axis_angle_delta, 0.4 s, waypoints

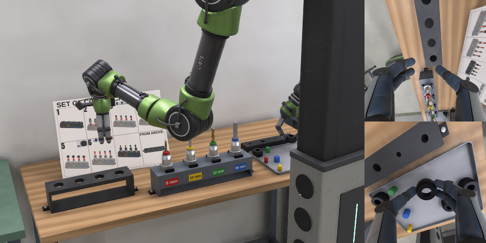R 522 -415 882, 1 0 -100, -50 -87 0, 33, tips 0 -24 145, 12 25 147, -12 26 147. L 559 367 1057, -1 0 -100, 92 -39 -1, 41, tips 0 29 145, 12 -28 147, -12 -29 147. Base. Camera -957 954 1690, 81 -47 -35, -51 -86 -3

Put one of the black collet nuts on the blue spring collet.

right position: -1.9 11.8 12.7; rotation: -0.02 0.01 1.00 12.9; gripper: 1.8; thumb: 0.0 1.0 -0.3; index: 0.0 -1.0 -0.2; middle: 0.0 -0.9 -0.2
left position: 0.0 0.1 0.0; gripper: 4.1; thumb: 0.0 0.0 0.0; index: 0.0 0.0 0.0; middle: 0.0 -0.1 0.0
base: 0.0 0.0 0.0
